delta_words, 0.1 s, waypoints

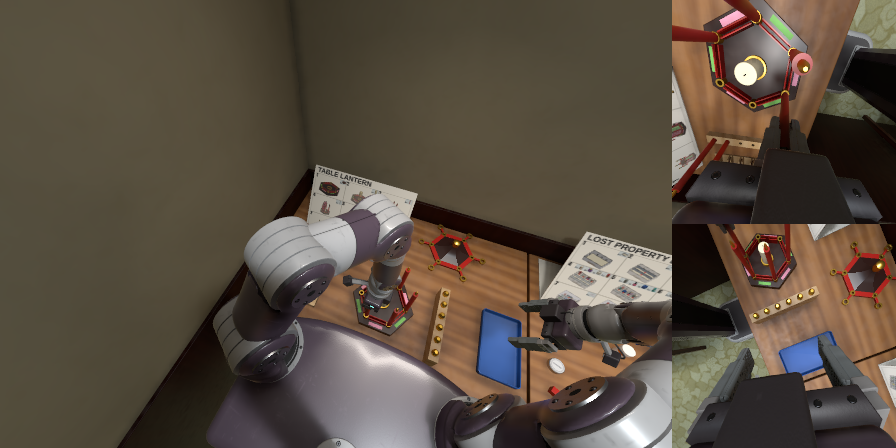R 458 685 184, -33 91 24, 57 0 82, 92. L 107 845 295, -8 100 3, -39 0 -92, 15. Base. Camera 1816, 0 81 58, 100 0 0

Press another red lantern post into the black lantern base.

R right 0 tipaway 0 L down 16 tipaway 0 close 15 B500500500
